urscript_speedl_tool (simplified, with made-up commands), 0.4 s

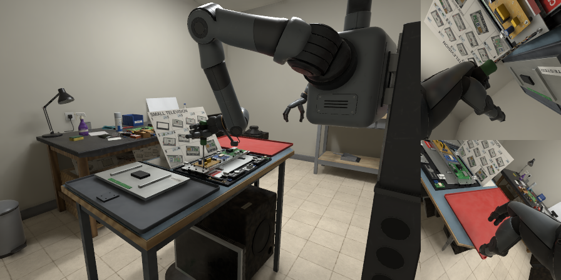R 505 186 1374, 0 100 0, -98 0 22, 63, tips 16 7 123, 27 86 125, 6 86 125, -16 86 121. L -97 183 892, -93 18 -30, 26 -21 -94, 29, tips 17 6 124, 24 -40 68, 6 -39 65, -13 -39 60. Base. Camera 370, 0 22 98, 100 1 0

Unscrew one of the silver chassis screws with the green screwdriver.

right: speedl(in_tool([0.000, 0.000, 0.000, 0.00, 0.00, 0.00]), a=5)
right: rq_move(90)
right: set_thumb([0.000, 0.000, 0.000])
right: set_index([0.000, 0.000, 0.000])
right: set_middle([0.000, 0.000, 0.000])
right: set_ring([0.000, 0.000, 0.000])
left: speedl(in_tool([-0.007, -0.042, -0.008, 0.67, -0.15, 0.13]), a=5)
left: rq_move(175)
left: set_thumb([0.000, 0.000, 0.000])
left: set_index([0.000, 0.000, 0.000])
left: set_middle([0.000, 0.000, 0.000])
left: set_ring([0.000, 0.000, 0.000])
set_base([0.000, 0.000, 0.000])
